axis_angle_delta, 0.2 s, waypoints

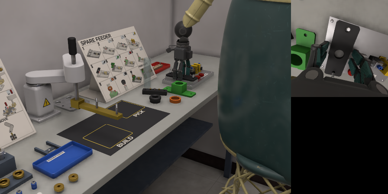R 586 -496 899, 0 0 -100, -4 -100 0, 70. Base. Camera -132 960 1449, 50 -78 -38, -84 -54 0

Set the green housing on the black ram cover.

position: -0.1 0.1 0.5; rotation: 0.27 -0.96 0.00 0.1
base: 0.0 0.0 0.0
